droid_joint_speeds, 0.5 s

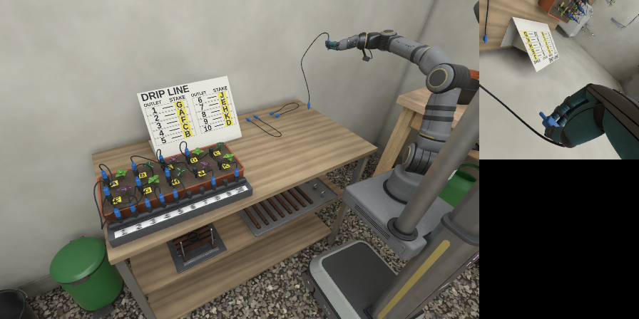R joints 48 16 40 77 72 57 -171, 611 17 1244, 98 16 -12, -16 99 -2, 8, tips 13 29 104, 17 49 105, 3 50 105. Torso joints 478. Base. Camera -303 855 1544, 71 -32 -63, -41 -91 0

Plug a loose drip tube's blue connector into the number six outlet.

[0.19, 0.06, 0.27, -0.01, -0.08, -0.08, 0.00, 1.00, 0.000, 0.000, 0.000, 0.000, 0.000, 0.000, 0.000, 0.000, 0.000, 0.001, 0.000, 0.000, 0.000]
